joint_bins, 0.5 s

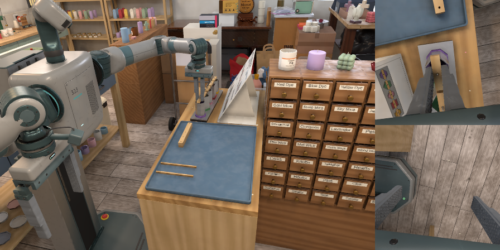R joints 101 94 -69 135 -66 113 -134, 306 -471 238, 0 0 -100, 0 -100 0, 128. L joints 81 70 -73 118 91 -98 -50, 496 408 117, 0 0 -100, -99 14 0, 15. Torso joints 688. Camera 703 -872 715, -18 85 -50, 98 18 -6

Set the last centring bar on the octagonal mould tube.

128 128 128 128 128 128 128 255 126 129 127 128 126 130 128 0 128
